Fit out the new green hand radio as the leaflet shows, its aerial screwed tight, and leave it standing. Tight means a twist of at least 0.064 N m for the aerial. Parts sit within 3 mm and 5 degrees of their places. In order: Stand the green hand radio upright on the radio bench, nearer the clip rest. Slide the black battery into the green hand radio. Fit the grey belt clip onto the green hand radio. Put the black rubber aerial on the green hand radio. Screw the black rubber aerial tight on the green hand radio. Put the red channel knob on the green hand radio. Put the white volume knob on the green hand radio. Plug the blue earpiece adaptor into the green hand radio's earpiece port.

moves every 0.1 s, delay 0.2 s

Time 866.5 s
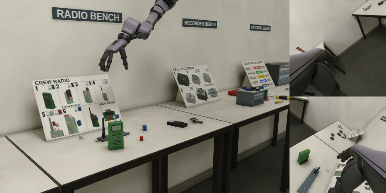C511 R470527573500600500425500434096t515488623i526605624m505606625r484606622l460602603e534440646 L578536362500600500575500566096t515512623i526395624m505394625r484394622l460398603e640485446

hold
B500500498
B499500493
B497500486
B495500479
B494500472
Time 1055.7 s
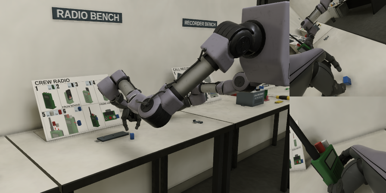C511 R530596636430550449441499581054t515513624i524582625m505581625r488543555l472540551e624545579 L487590555500600496420497440019t515477624i522431625m505456574r489460565l473462559e512556481

Ri502484498m498482495 L498493509494463510500
Ri502484498m498482495 L498494507496462509500
Ri502484498m498482495 L499495504498461508500
Ri502484498m498482495 L498496502501461506500
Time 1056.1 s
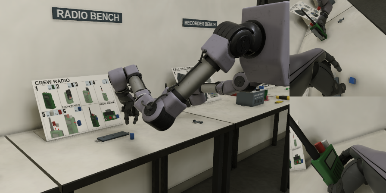C511 R530596636430550449441499581054t515513624i524582625m505582625r488543555l472540551e624545579 L486586558491598482461480410018t515477624i522431625m505456574r489460566l473462559e518562482

Ri502485498m498482495 L497497500503461506500
Ri502484498m498482495 L497499497503462505500
Ri502485498m498482496 L498501495504461504500
Ri502484498m498482496 L497502493505461504500
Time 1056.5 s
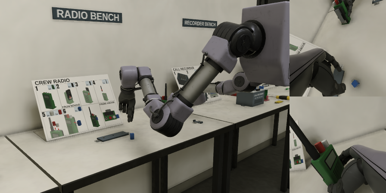C511 R530596636430550449441499581054t515513624i524582625m505581625r488543555l472540551e624545579 L485584559494598479516480403018t515477624i522431625m505456574r489460566l473462559e525567481

Ri502485498m498482496 L497503492506461504500
Ri502484498m498482495 L498503490506461504500
Ri502485498m498482495 L499504488506462504500
Ri502484498m498482495 L500506487506461504500
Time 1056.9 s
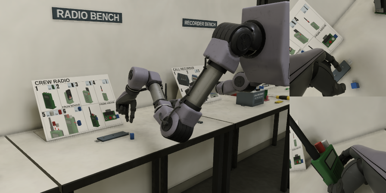C511 R530596636430550449441499581054t515513624i524582625m505582625r488543555l472540551e624545579 L484585557500599485566489425018t515477624i522431625m505456574r489460566l473462559e535573482

Ri502485498m498482495 L502507487506462504500
Ri502484498m498482495 L504507486506461505500
Ri502485499m498482496 L506506486505461506500
Ri502485499m498482496 L510506488505461506500
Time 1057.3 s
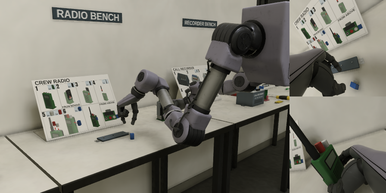C511 R530596636430550449441499581054t515513624i524582625m505582625r488543555l472540551e624545579 L484587552500600495595499470018t515477624i522431625m505456574r489460566l473462559e546578486

Ri502484498m498482495 L514504491505463506500
Ri502484498m498482495 L517502494504466506500
Ri502484498m498482495 L517500497502471505500
Ri502484498m498482496 L514499499501478504500
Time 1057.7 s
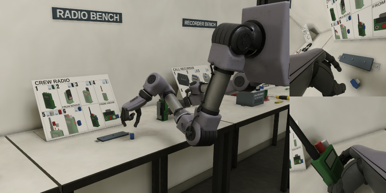C511 R530596636430550449441499581054t515513624i524582626m505582625r488543555l472540551e624545579 L488588547492600502597508524018t515477624i522431625m505456574r489460566l473462559e558580494

Ri502484498m498482496 L510499500501486503500
Ri502485498m498482496 L506500500500493501500
Ri502485498m498482495
Ri502484498m498482495
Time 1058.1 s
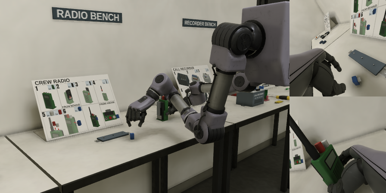C511 R530596636430550449441499581054t515513624i524582626m505582625r488543555l472540551e624545579 L493587547485599501586512550018t515477624i522431625m505456574r489460566l473462559e564580500

Ri502484498m498482495 L500500500
Ri502484498m498482496 L499501501
Ri502485498m498482496 L496508504500501500500
Ri502485498m498482495 L493516507500502500500
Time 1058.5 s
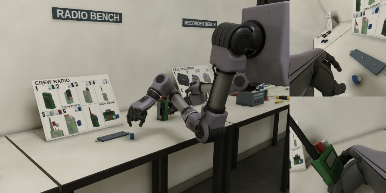C511 R530596636430550449441499581054t515513624i524582625m505582625r488543555l472540551e624545579 L493587547486599501585512551018t515477624i522431625m505456574r489460566l473462559e564579501

Ri502485498m498482495 L491526509500503500500
Ri502484498m498482495 L491529510
Ri502485498m498482496 L494528507
Ri502484498m498482496 L497520503
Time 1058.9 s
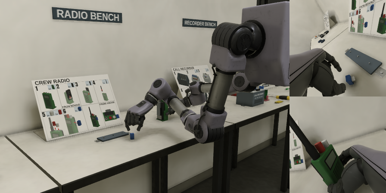C511 R530596636430550449441499581054t515513624i524582625m505582625r488543555l472540551e624546579 L489597551486599501587512548018t515477624i522431625m505456574r489460566l473462559e563579500

Ri502485498m498482495 L499512499
Ri502485498m498482495 L500504499
Ri502484498m498482495 L500500500500501500500
Ri502484498m498482495
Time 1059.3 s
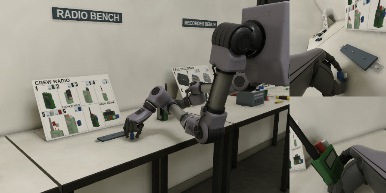C511 R530596636430550449441499581054t515513624i524582625m505582625r488543555l472540551e624545579 L489602551486599501587512548018t515477624i522431625m505456574r489460566l473462559e563580499

Ri502484498m498482495
Ri502485499m498482496 Lt500498500i500501500
Ri502485499m498482496 Lt500495500i499504500
Ri502484498m498482495
Ri502484498m498482495 Lt500496500i499505500
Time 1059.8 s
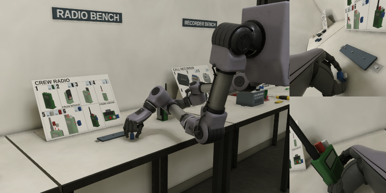C511 R530596636430550449441499581054t515513624i524582626m505582625r488543555l472540551e624545579 L489602552486599501587512548016t515475624i522432625m505456574r489460566l473462559e563580499

Ri502484498m498482495 Lt500496500i499505500
Ri502484498m498482496 Lt500496500i499505500
Ri502484498m498482496 Lt500496500i499505500
Ri502484498m498482496 Lt500496500i499505500
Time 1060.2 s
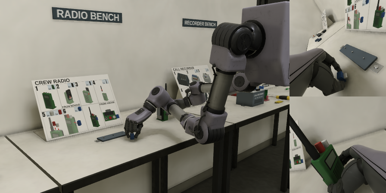C511 R530596636430550449441499581054t515513624i524582626m505582625r488543555l472540551e624545579 L489602552486599501587512548008t515470624i522438626m505456574r489460566l473462559e563580499

Ri502484498m498482495 Lt501491498i499509497m500500499r500500499
Ri502485498m498482495 Lt502481493i498519491m500500497r500500497l500500498
Ri502485498m498482495 Lt504473488i498526486
Ri502484498m498482496 Lm500500497r500500497l500500497
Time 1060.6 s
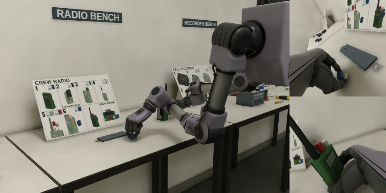C511 R530596636430550449441499581054t515513624i524582626m505582625r488543555l472540551e624546579 L489602552486599501587512548004t514468624i521441625m505456573r489460564l473462559e563580499

Ri502484498m498482496 Lt506473489i498525488m500500497r500500497
Ri502484498m498482495 Lm500500497l500500498
Ri502485498m498482495 Lt508473490m500500497r500500497l500500498
R501500499i502485498m498482495 L500498499
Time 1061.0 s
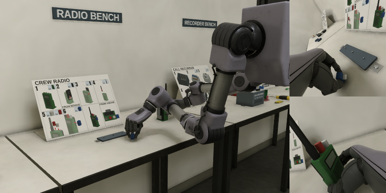C511 R530596636430550449441499581054t515513624i524582625m505582625r488543555l472540551e624545579 L489602552486599501587512548003t511467623i521442625m505456569r489460561l473462556e563580499

R504496498500498500500i502484498m498482496 L500490500t509473489m500500497r500499497l500499498
R510491495500496500500i502484498m498482495 L500481502500501500500
R519491492500492500500i502485498m498482495 L499471511499509499500i498526487m500500497l500499498
R524496489500489500500i502485498m498482495 L497467522497519498500m500499498r500499499l500499498
